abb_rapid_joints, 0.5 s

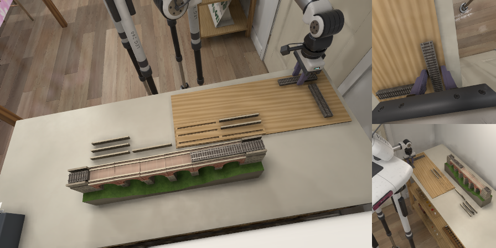R joints -83 94 92 102 87 87 96, 669 271 25, 0 0 -100, -91 42 0, 35. Torso joints 580. Base. Camera 932 -302 670, -46 16 -87, 52 85 -12
MoveAbsJ [-83.4,93.8,91.9,102.3,87.0,87.1,96.2], vmax, fine, tool0;
g_MoveTo 35.1;
Set_torso [580.2];
Set_base [0.0,0.0,0.0];

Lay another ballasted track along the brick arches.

MoveAbsJ [-83.4,93.8,91.8,102.3,86.9,87.2,96.2], vmax, fine, tool0;
g_MoveTo 27.6;
